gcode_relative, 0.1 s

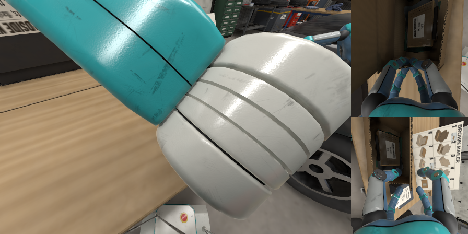R 432 -273 1018, 42 65 -64, 91 -29 30, 48, tips 0 -31 123, 30 0 123, 0 30 123, -30 0 123. L 346 -56 940, 69 -10 -72, -34 -92 -20, 5, tips 0 10 124, 9 0 124, 0 -9 122, -9 0 123. Base. Head 0 48. Camera 154 0 1149, 67 0 -74, 0 -100 0

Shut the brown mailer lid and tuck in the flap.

T1 G91 G1 X-7.8 Y17.6 Z0.7
T2 G91 G1 X0.0 Y0.0 Z0.0 A0.0 B0.0 C0.0 S0.0
